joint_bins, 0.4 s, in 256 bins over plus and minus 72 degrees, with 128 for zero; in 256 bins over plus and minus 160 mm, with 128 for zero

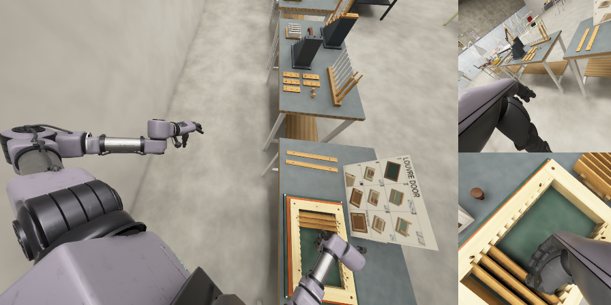R joints 8 12 71 14 -72 138, 476 -366 61, 58 39 -72, -55 -47 -70, 13, tips 15 33 124, 22 61 126, 5 61 125, -11 40 66, -27 38 59. L joints -44 71 121 14 -35 59, 361 437 260, 0 0 -100, -100 0 0, 96, tips 15 12 123, 26 -105 124, 5 -106 125, -16 -106 122, -40 -102 103. Torso joints 743. Base. Camera 204 40 954, 30 27 -92, 67 -74 0

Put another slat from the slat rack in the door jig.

110 141 154 134 111 134 36 128 128 128 128 128 128 128 128 128 128 128 128 128 128 128 128 128 128 128 128 127 255 128 128 128 128 128 128 128 128 128 128 128 128 128 128 128 128 128 128 128
